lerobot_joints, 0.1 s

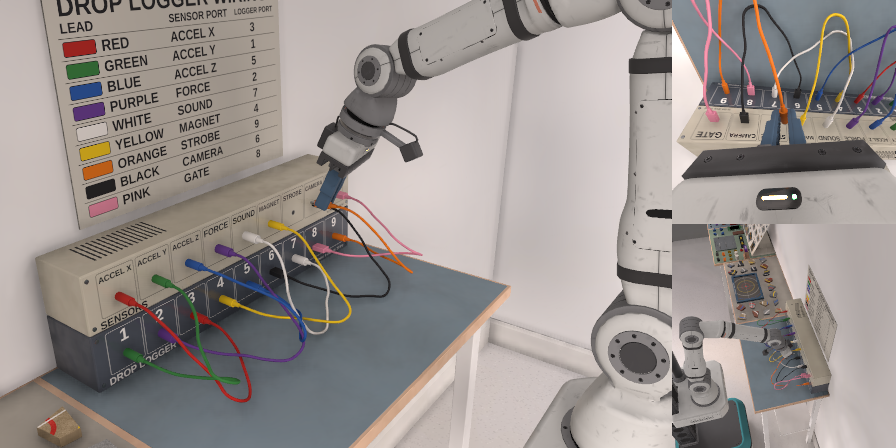R joints 3 2 115 10 41 -22, 547 -4 986, 40 9 -91, -22 98 0, 11. Torso joints 350. Camera -14 752 1340, 54 -75 -39, -81 -58 0
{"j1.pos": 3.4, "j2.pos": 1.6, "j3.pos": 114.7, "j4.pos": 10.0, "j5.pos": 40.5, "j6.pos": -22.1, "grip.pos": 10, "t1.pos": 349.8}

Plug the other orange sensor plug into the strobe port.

{"j1.pos": 2.3, "j2.pos": 6.0, "j3.pos": 112.9, "j4.pos": 3.0, "j5.pos": 36.8, "j6.pos": -6.3, "grip.pos": 0, "t1.pos": 349.8}
